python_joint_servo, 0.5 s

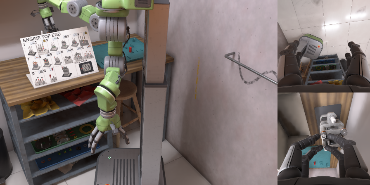R joints 32 39 55 11 47 -142 82, 530 -525 1031, -15 -7 -99, 47 -88 0, 18, tips 18 -17 145, 18 17 146, -18 10 145, -18 -10 145. L joints 87 -63 95 75 128 137 -117, 96 468 924, 0 0 -100, 93 37 0, 126, tips 18 74 147, 18 -74 147, -18 -74 147, -18 74 147. Torso joints 732. Base. Camera 22 1412 1782, -4 -84 -54, -100 3 2
right.servo_j([0.567, 0.674, 0.966, 0.199, 0.819, -2.478, 1.437])
right.gripper.move(0.018)
right.move_thumb(0.018, -0.017, 0.145)
right.move_index(0.018, 0.017, 0.146)
right.move_middle(-0.018, 0.010, 0.145)
right.move_ring(-0.018, -0.010, 0.145)
left.servo_j([1.521, -1.105, 1.666, 1.311, 2.241, 2.392, -2.043])
left.gripper.move(0.126)
left.move_thumb(0.018, 0.074, 0.147)
left.move_index(0.018, -0.074, 0.147)
left.move_middle(-0.018, -0.074, 0.147)
left.move_ring(-0.018, 0.074, 0.147)
torso.move(0.732)
base.move(0.000, 0.000, 0.000)

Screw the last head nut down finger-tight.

right.servo_j([0.530, 0.571, 0.919, 0.458, 0.727, -2.482, 0.820])
right.move_thumb(0.018, -0.018, 0.147)
right.move_middle(-0.018, 0.017, 0.146)
right.move_ring(-0.018, -0.017, 0.146)
